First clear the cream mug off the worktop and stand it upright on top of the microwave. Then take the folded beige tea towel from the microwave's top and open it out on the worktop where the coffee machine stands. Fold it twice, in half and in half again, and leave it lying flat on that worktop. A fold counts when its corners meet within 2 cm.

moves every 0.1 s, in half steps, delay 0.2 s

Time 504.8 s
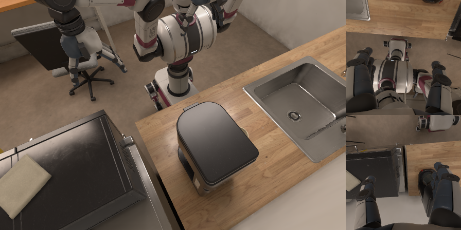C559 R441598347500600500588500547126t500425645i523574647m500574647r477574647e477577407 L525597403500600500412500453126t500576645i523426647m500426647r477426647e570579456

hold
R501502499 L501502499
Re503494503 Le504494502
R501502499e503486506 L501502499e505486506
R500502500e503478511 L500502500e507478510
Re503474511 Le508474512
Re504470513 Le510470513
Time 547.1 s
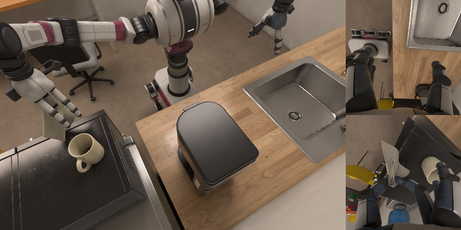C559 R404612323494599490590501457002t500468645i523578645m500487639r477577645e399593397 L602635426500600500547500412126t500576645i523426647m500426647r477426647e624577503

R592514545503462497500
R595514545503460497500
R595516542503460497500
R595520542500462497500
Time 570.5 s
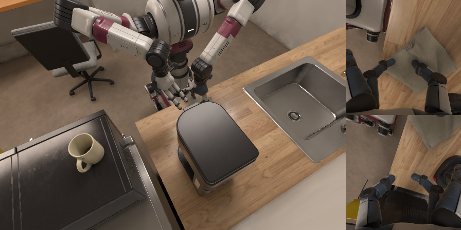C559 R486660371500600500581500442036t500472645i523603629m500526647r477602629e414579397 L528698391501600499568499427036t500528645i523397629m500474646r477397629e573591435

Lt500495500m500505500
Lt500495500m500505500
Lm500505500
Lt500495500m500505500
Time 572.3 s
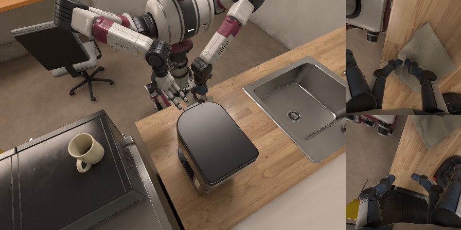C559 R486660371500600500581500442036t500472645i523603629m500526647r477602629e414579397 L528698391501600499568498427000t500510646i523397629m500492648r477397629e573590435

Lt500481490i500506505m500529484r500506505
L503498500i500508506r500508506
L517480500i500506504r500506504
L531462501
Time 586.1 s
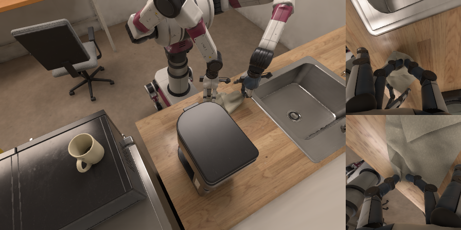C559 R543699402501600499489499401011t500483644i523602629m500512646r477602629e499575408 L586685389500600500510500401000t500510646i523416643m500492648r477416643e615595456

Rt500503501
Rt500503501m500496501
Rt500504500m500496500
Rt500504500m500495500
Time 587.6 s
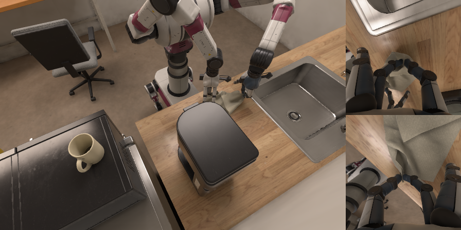C559 R543694400501600499490499401000t500488645i523592638m500505646r477592637e494571409 L586685389500600500510500401000t500510646i523416643m500492648r477416643e615595456

Ri500493504r500493504
Ri500494503r500494503
Rr500495503
Rr500496502
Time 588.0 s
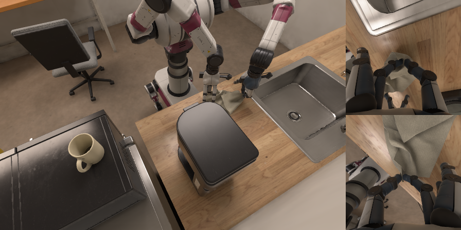C559 R542689399500600499490499401000t500488645i523583643m500505646r477583642e491570408 L586685389500600500510500401000t500510646i523416643m500492648r477416643e615595456

Ri500498501
hold
R500494497501498501500 L501498501500490500500
R500486494501494501500 L504492502500476500500
R499480490500492500500 L504488502500466500500
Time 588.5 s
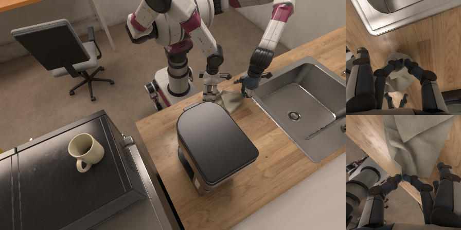C559 R542689399500600499490499401000t500488645i523579645m500505646r477578645e491570408 L586684389500600500510500401000t500510646i523416643m500492648r477416643e615595456

R500478489500492500500 L503486503500464500500
R502478487500492500500 L504486504500464500500e490478507
R500480486500490500500 L506484503500464500500
R500478486500490500500 L506484503500464500500
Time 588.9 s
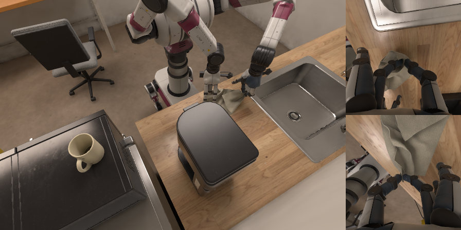C559 R542685397500600499495499400000t500488645i523578645m500505646r477578645e488569406 L587682389500600500532500405000t500510646i523416643m500492648r477416643e614593457

R500476486501492501500 L506482503500464500500
R502476484501492501500 L504482504500464500500
R502476484500492500500 L506480503500464500500
R503476483500490500500 L504480502500464500500
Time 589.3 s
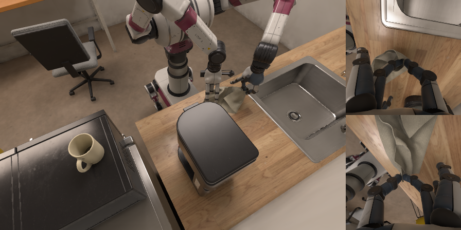C559 R542680394500600499501499400000t500488645i523578645m500505646r477578645e484568405 L588679390500600500556500417000t500510646i523416643m500492648r477416643e612588459

R503476483500490500500 L506478503500464500500
R502476482500492500500 L506480503501462499500
R502474482500492500500 L506480503501462499500
R502472482500490500500 L504476502500464500500
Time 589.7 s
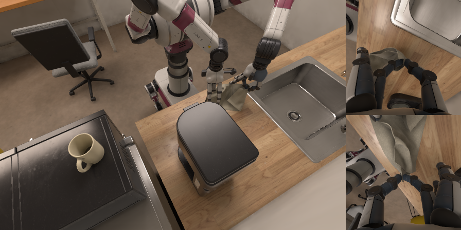C559 R543675391500600500508500400000t500488645i523578645m500505646r477578645e481568403 L589674390500600499576500435000t500510646i523416643m500492648r477416643e611585461

R502472482500490500500 L506476503499464501500
R503474480500490500500e485502490 L507476502499464501500
R505472479497492500500e486502491 L507474502497464500500
R503472477497492500500e489500494 L507472499497464500500
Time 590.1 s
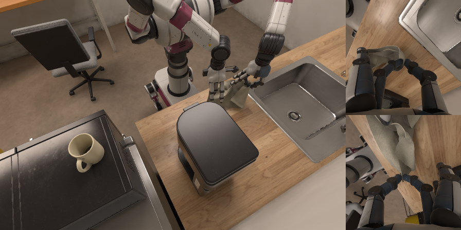C559 R543669387500600500515500401000t500488645i523578645m500505646r477578645e478568402 L590669391500600499591500459000t500509646i523416643m500492648r477416643e609581462

R503470477497490500500 L507472499497464500500
R503470477497490500500 L507470496497464500500
R505470476496492498500 L510468493497464500500
R505470473497492497500 L512466492497464500500
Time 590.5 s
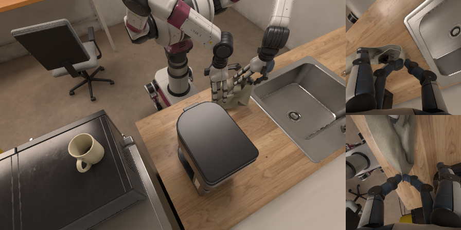C559 R544663382500600498522498402000t500488645i523578645m500505646r477578645e475568400 L592663391500600497599499485000t500509646i523416643m500492648r477416643e607577465

R505468473499490499500 L511468495497464500500
R506468472497490500500 L510466493497464500500
R508468471497490500500 L512466492499464499500
R507468469497490500500 L512466489499464499500
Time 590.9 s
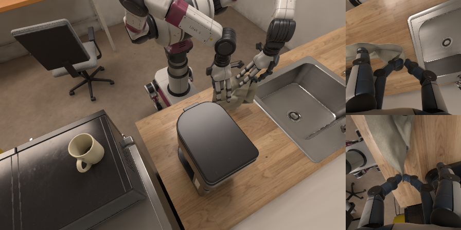C559 R545656376502600496528496404000t500488645i523578645m500505646r477578645e473568399 L594656390501600495599499512000t500509646i523416643m500492648r477416643e604573467

R508466468497490500500 L510466488497464500500e499498501
R511466465496492498500 L513466488496464501500e505500506
R514466465492494497500 L516466488493466501500
R514466462489494494500 L516466482489466500500
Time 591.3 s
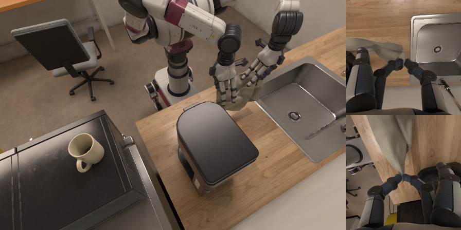C559 R546649370502600495535494407000t500488645i523578645m500505646r477578645e473569398 L596649387503600494592499539000t500509646i523416643m500492648r477416643e602571467

R512464458489494494500e500504497 L516464476486466500500e505498509
R517464454487496495500e504506496 L522464471484466501500e510504505
R521466450486496494500 L526466467484468501500
R523464448486496494500 L527464461486468500500
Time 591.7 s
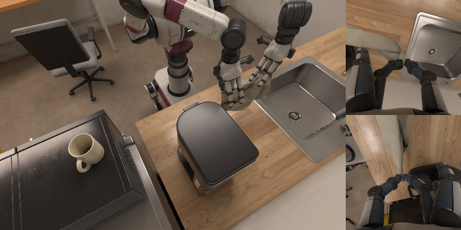C559 R549641361506599488539487409000t500488645i523578645m500505646r477578645e474569398 L600641383505599488579504561000t500509646i523416643m500492648r477416643e602570469

R520462445486494494500 L525460457486466500500
R523462443486494494500 L530462456486466500500
R526462440486496494500 L534464451486466500500
R527462438486496494500 L534462449484468498500
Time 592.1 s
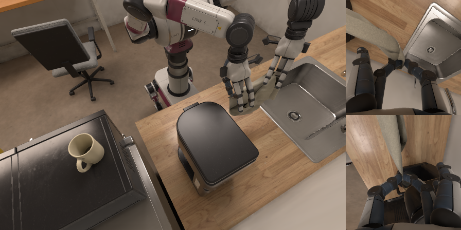C559 R553634351510597480541478412000t500488645i523578645m500505646r477578645e477571397 L605634376508598480564511576000t500509646i523416643m500492648r477416643e600570467

R527462436486494494500 L531460446484468498500
R520472451490496495500 L522470460489476500500
R509488478 L510488482494488500500
R503496497497500500500
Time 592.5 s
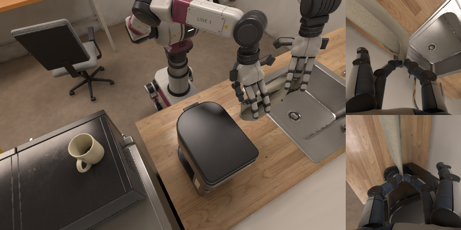C559 R560625336516594470544467416000t500488644i523578645m500505646r477578645e483575396 L612625364515595471541520589000t500509646i523416643m500492648r477416643e595573460

hold
R499500501
hold
hold
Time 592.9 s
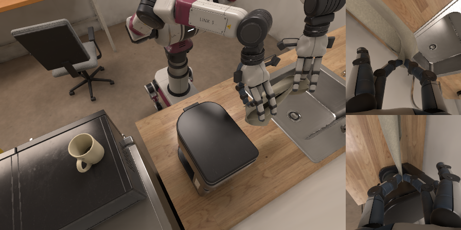C559 R561623334517593468544464417000t500488644i523578645m500505646r477578645e485577395 L614623362516594470536523590000t500509646i523416643m500492648r477416643e594573458

L501500501
hold
hold
hold
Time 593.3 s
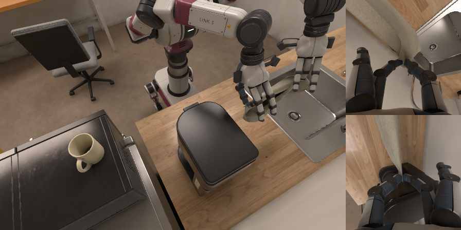C559 R561623334517593468544464417000t500488644i523578645m500505646r477578645e485576396 L614623362516594470536523590000t500509646i523416643m500492648r477416643e595573458

hold
hold
hold
hold
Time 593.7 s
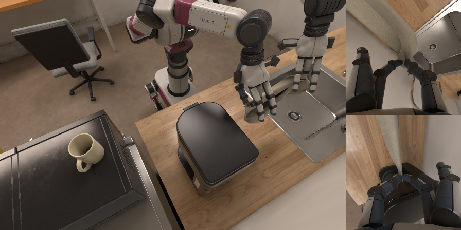C559 R561623334517593468544464417000t500488644i523578645m500505646r477578645e485576396 L614623362516594470536523590000t500509646i523416643m500492648r477416643e595573458

hold
hold
hold
hold
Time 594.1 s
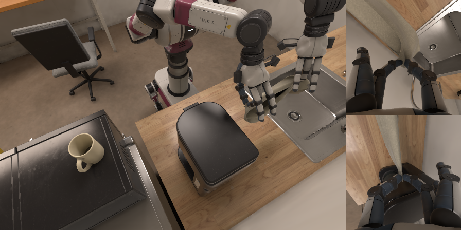C559 R561623334517593468544464417000t500488644i523578645m500505646r477578645e485576396 L614623362516594470536523590000t500509646i523416643m500492648r477416643e595573458

hold
hold
hold
hold
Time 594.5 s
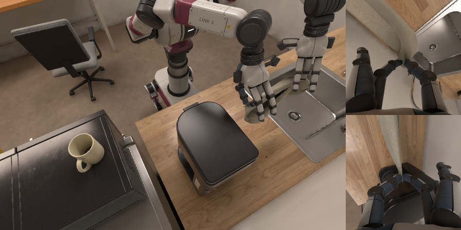C559 R561623334517593468544464417000t500488644i523578645m500505646r477578645e485576396 L614623362516594470536523590000t500509646i523416643m500492648r477416643e595573458

hold
hold
hold
hold
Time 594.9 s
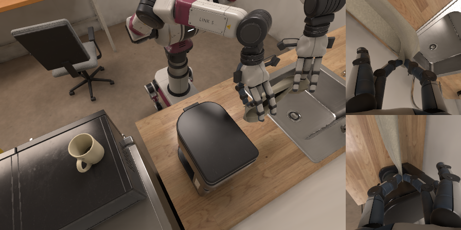C559 R561623334517593468544464417000t500488644i523578645m500505646r477578645e485576396 L614623362516594470536523590000t500509646i523416643m500492648r477416643e595573458

hold
hold
hold
hold
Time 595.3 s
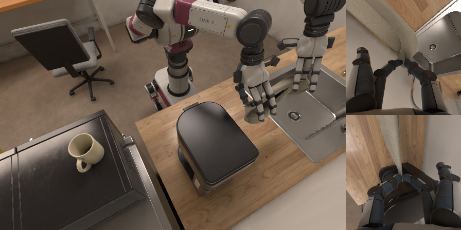C559 R561623334517593468544464417000t500488644i523578645m500505646r477578645e485576396 L614623362516594470536523590000t500509646i523416643m500492648r477416643e595573458

hold
hold
hold
hold
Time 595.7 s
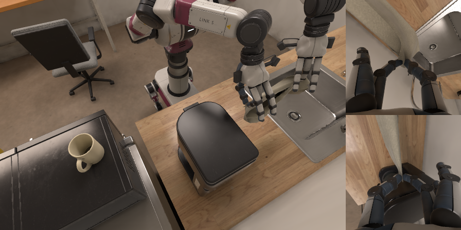C559 R561623334517593468544464417000t500488644i523578645m500505646r477578645e485576396 L614623362516594470536523590000t500509646i523416643m500492648r477416643e595573458

R500536500504500502500 L501536501501500501500
R501572499507500504500e499524479 L501572501506500503500
R503590500507500504500 L503590500508500503500
R500588500510500505500 L503588500507500504500
R498584504510500505500 L500584506508500506500
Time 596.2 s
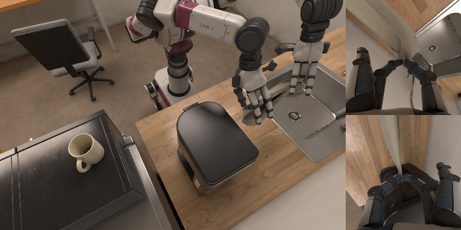C559 R561631334515594471544467417000t500488644i523578645m500505646r477578645e485579393 L614631362515595472536521591000t500509646i523416643m500492648r477416643e596575457

R497582508510500505500 L497582508510500505500
R494576514510500505500 L493576513510500505500
R487566521510500505500 L488566522507500504500
R482554533507500504500e485504490 L483554535507500504500
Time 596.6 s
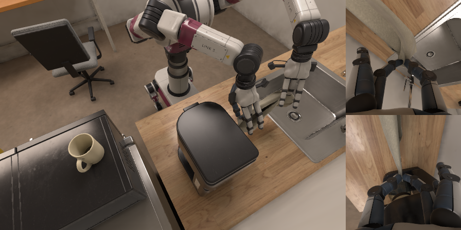C559 R561649335512597477545475415000t500488644i523578645m500505646r477578645e486585389 L614649363512597478535517592000t500509646i523416643m500492648r477416643e599581454

R478548543507500504500 L479548545507500504500
R475544546507500504500 L475544546507500504500
R475542546507500504500 L475542546508500503500
R475542546508496503500 L476544547508500503500
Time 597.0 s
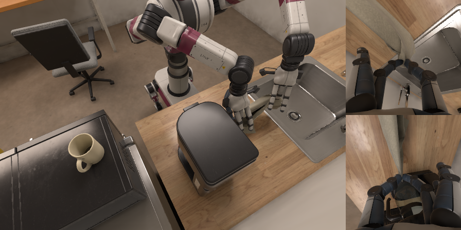C559 R557662342509598483546481413000t500488644i523578645m500505646r477578645e484586387 L610662370509598483535513593000t500509646i523416643m500492648r477416643e602581455

R475546546508492503500 L478544546507500504500
R475548543507490504500 L476544545507500504500
R476546545505490506500 L476544545507500504500
R475544546507488504500 L475544546507500504500
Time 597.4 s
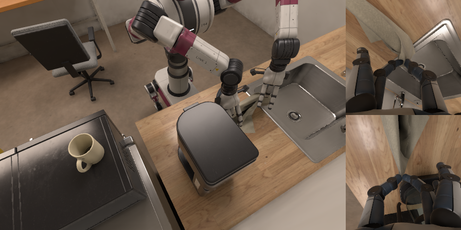C559 R552672352506599489549487414000t500488644i523578645m500505646r477578645e481584387 L605672380506599488535509593000t500509646i523416643m500492648r477416643e603579458

R475542546507488504500e488506490 L476544547507500504500
R475542546507488504500 L476542547507500504500
R475540549507488504500 L475540549507500504500e492494500
R475534549505484506500 L475538549506500503500e483490497
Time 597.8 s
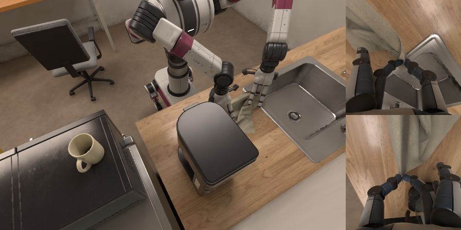C559 R547682362504600493556492418000t500488644i523578645m500505646r477578645e479584386 L600681390503600493534505594000t500509646i523416643m500492648r477416643e603578459

R475528546504480504500 L475532546504500502500e479488495
R475526546504476502500 L475530546504500502500e476486495
R473524547504476502500 L476530547504500502500e475488494
R473522547503476503500 L476528547504500502500e475488494
